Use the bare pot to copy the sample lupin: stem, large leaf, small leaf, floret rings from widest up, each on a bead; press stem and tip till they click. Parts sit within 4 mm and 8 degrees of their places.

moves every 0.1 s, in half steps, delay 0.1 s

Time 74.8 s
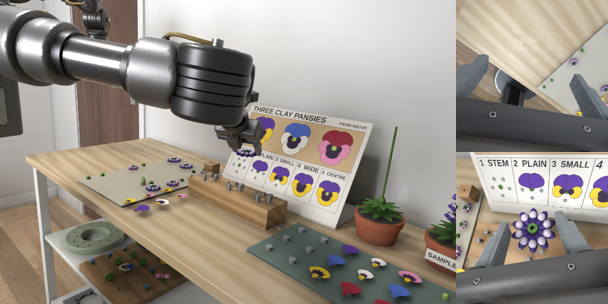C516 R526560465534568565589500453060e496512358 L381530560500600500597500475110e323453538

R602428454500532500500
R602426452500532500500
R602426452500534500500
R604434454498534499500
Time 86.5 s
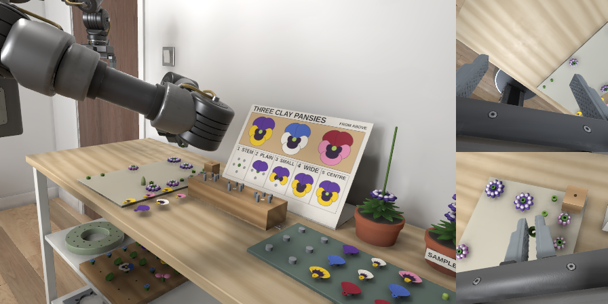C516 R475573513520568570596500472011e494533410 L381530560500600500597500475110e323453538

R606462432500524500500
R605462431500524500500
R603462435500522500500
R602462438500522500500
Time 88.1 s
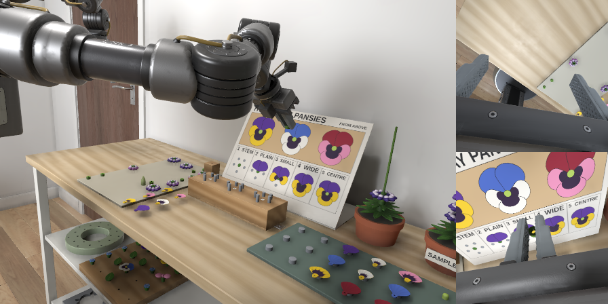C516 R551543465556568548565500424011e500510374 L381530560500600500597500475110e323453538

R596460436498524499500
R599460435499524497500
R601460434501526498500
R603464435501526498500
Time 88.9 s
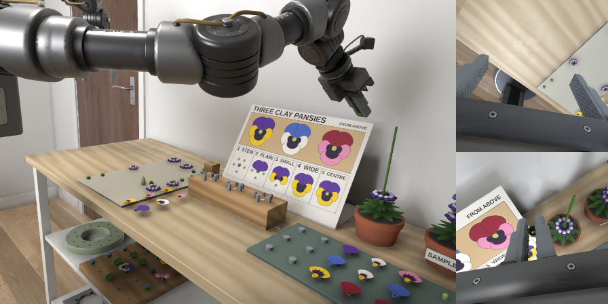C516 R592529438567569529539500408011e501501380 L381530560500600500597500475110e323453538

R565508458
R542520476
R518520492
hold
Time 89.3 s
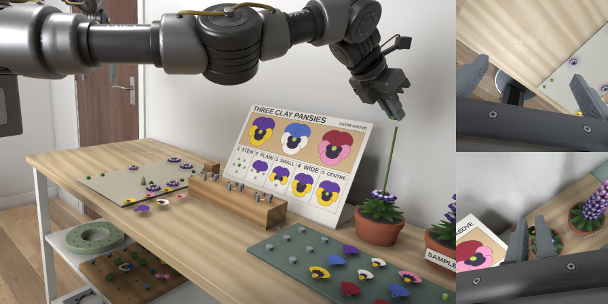C516 R601531432567568528539500408011e502499384 L381530560500600500597500475110e323453538

hold
hold
hold
hold
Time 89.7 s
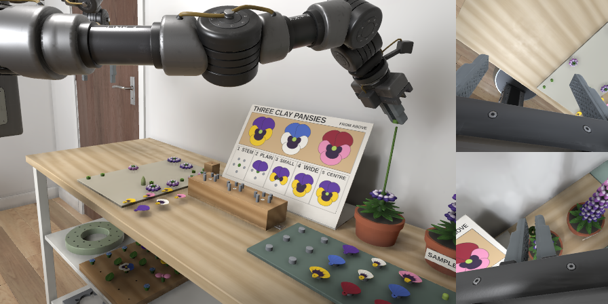C516 R601532432568568528539500408011e502499384 L381530560500600500597500475110e323453538

R504500502
R506500502
R504500502
R500502500
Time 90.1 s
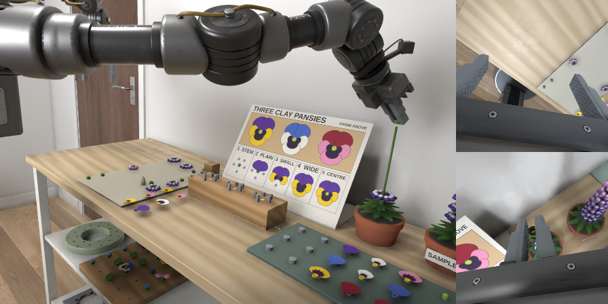C516 R602532433568568528539500408011e502499386 L381530560500600500597500475110e323453538

R499510497
R499514497
R501512498
hold
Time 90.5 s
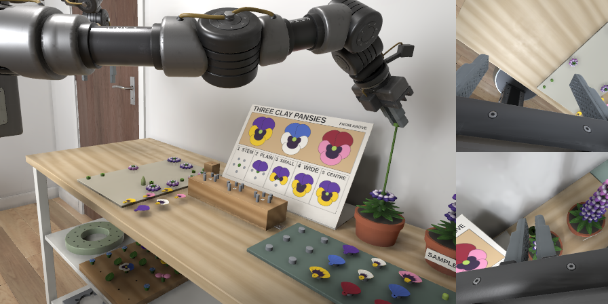C516 R602534432568568528539500408011e502500384 L381530560500600500597500475110e323453538

hold
hold
hold
R500508500
R500512500
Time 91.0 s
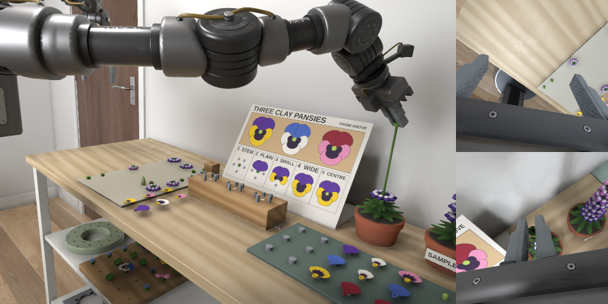C516 R602534432568568528539500408011e502500384 L380530560500600500597500475110e323453538

hold
R500512500
hold
hold
R500500500
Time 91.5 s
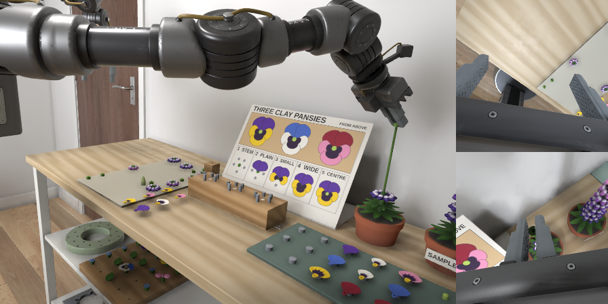C516 R602534432568567529539500408011e502501384 L380530560500600500597500475110e323453538

R500492500
R502488501
R500492500
R499504502
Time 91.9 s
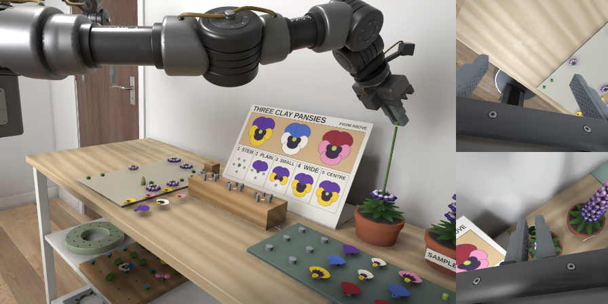C516 R602532432567568528539500408011e502499385 L381530560500600500597500475110e323453538

R500516500
R500516500
hold
hold
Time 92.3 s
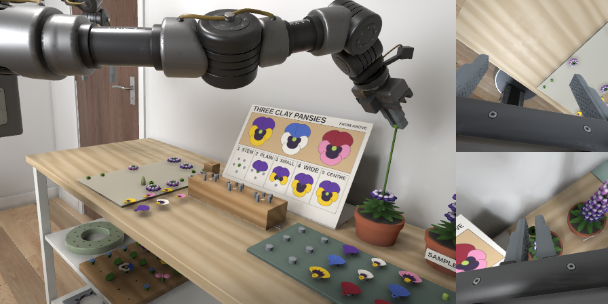C516 R602535432568568528539500408011e502501385 L381530560500600500597500475110e323453538

hold
hold
hold
R499524502
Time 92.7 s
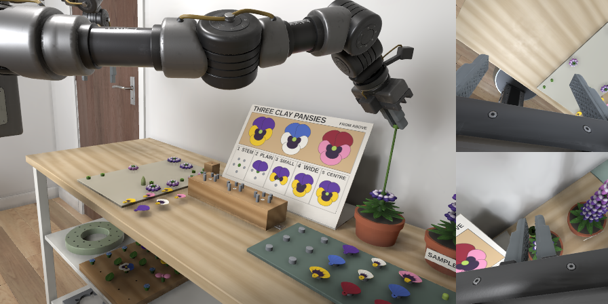C516 R602535432568568528539500408011e502501385 L381530560500600500597500475110e323453538

R499552502
R500584500
R500600500
R499612497
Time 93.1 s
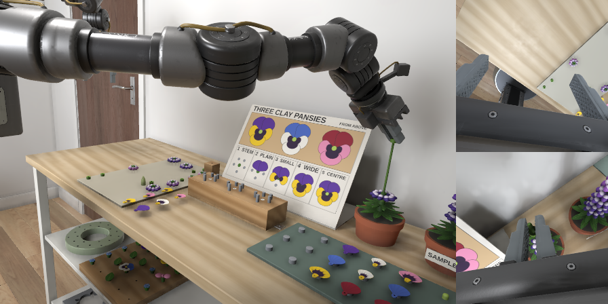C516 R602551432567568528539500408011e501508383 L381530560500600500597500475110e323453538

R499612497
R499600497
R499584497
R499560497
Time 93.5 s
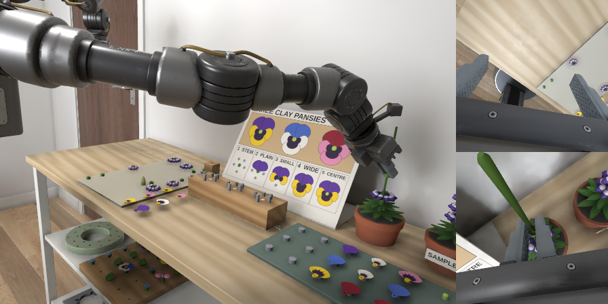C516 R602568432568568528539500408011e500517383 L381530560500600500597500475110e323453538

R499540497500500500515
R498518499500500500514
hold
hold
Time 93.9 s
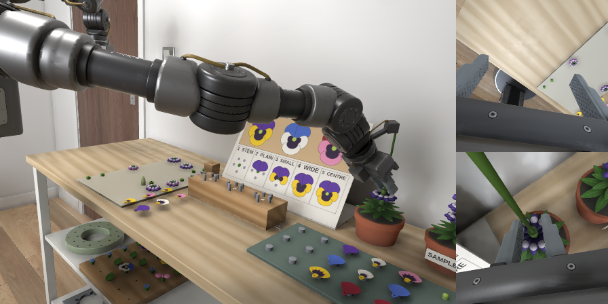C516 R602573432568568529539500408025e500520383 L381530560500600500597500475110e323453538

hold
hold
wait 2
R482490492
R460478488
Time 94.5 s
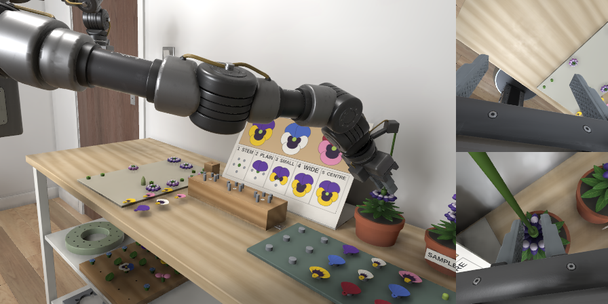C516 R601573432568568528539500408025e500520382 L381530560500600500597500475110e323453538

R432466482
R410460488
R394466510500496500500
R389478538499492502505
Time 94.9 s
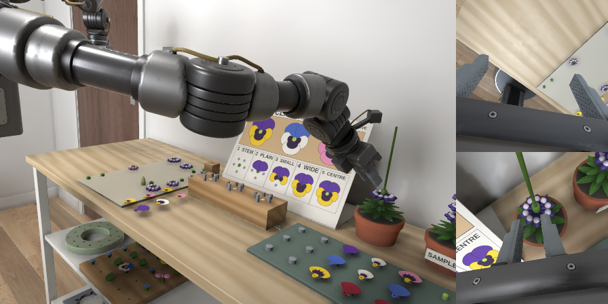C516 R586566430568568529539500408025e497517363 L381530560500600500597500475110e323453538

R391492559499488502500e495486476
R395500569499486502510
R402506574502486501500
R404510579502486501507
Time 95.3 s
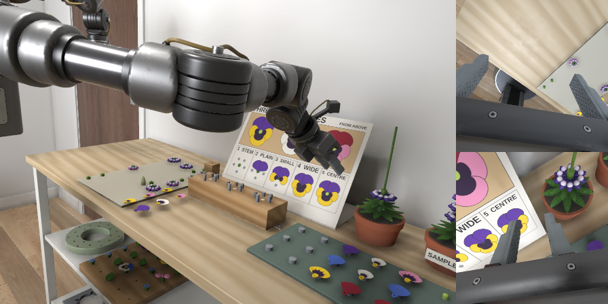C516 R564566444565568535547500412041e497516360 L381530560500600500597500475110e323453538

R408510581499486502500
R407510583499484502508
R409510583500484500500
R410514586500484500508
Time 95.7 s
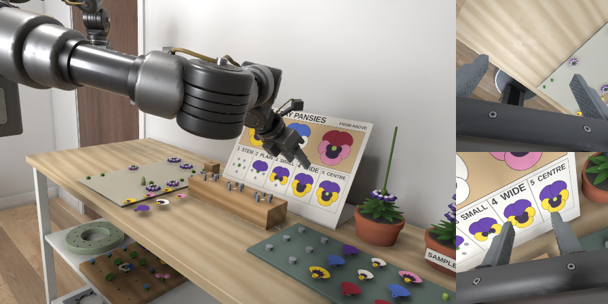C516 R546568460561568541556500417056e498520367 L381530560500600500597500475110e323453538

R410514586500486500500
R408518585500486500508
R407520583500486500500
R407522583500484500505e499526571
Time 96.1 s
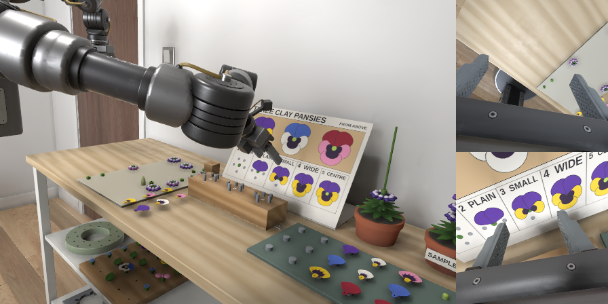C516 R530571474557568546563500422066e498526379 L381530560500600500597500475110e323453538

R408520581500484500500
R408518581500484500500
R412516582499484502500
R413514585499484502500
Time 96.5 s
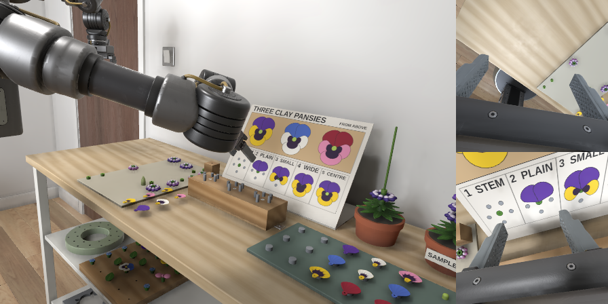C516 R513575490552568552571500429071e497531394 L381530560500600500597500475110e323453538

R413512589500484500500
R413510589500486500500
R413508589500484500500
R413508589500484500500
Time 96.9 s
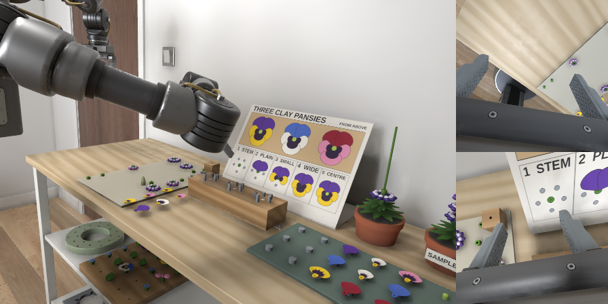C516 R496577507546568557578500437071e493535412 L381530560500600500597500475110e323453538

R417510591500484500500
R416512593500484500500
R418512592500484500500
R419514590502484501500
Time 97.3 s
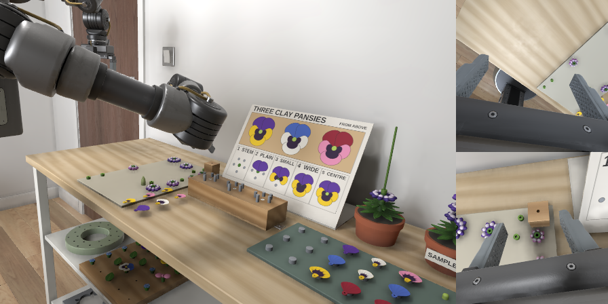C516 R480579525540568561584500445071e485538428 L381530560500600500597500475110e323453538

R420518588502482501500
R423522587502482501500
R424526590500484500500
R424532594500486500500
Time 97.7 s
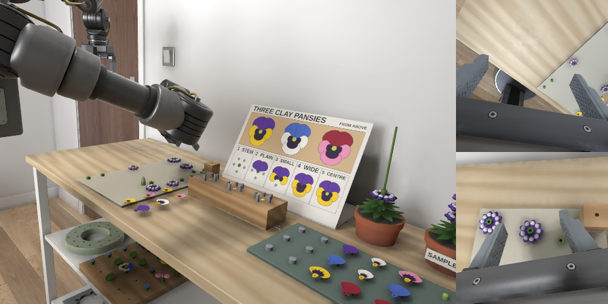C516 R466583542533568565589500455071e477539441 L381530560500600500597500475110e323453538

R428540596500490500500
R440546588
R461546568
R483542547
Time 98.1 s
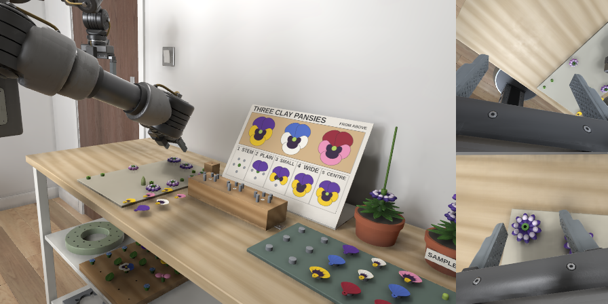C516 R453592560530569566591500459071e463539454 L380530560500600500597500475110e323453538

R497526523503500499500
hold
hold
hold
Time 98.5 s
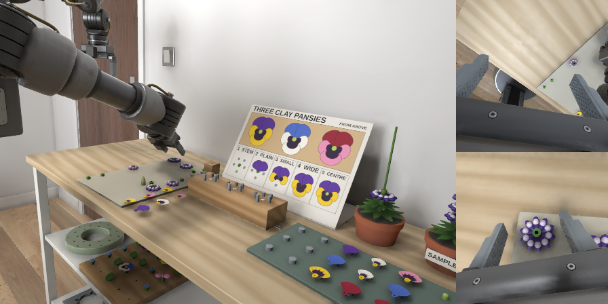C516 R453595562530568567591500459071e461540456 L381530560500600500597500475110e323453538

hold
R501512498
R501524498
R502530496
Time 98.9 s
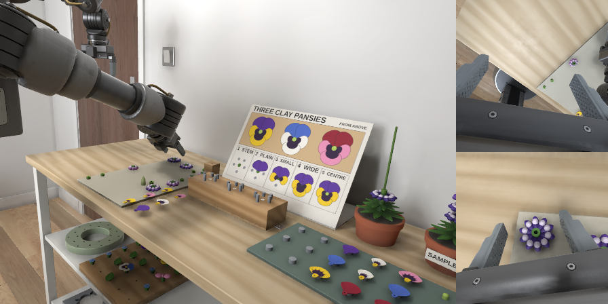C516 R453598562530568567591500459071e461541456 L381530560500600500597500475110e323453538

R501526498
R501520498
R500512500
R500506500
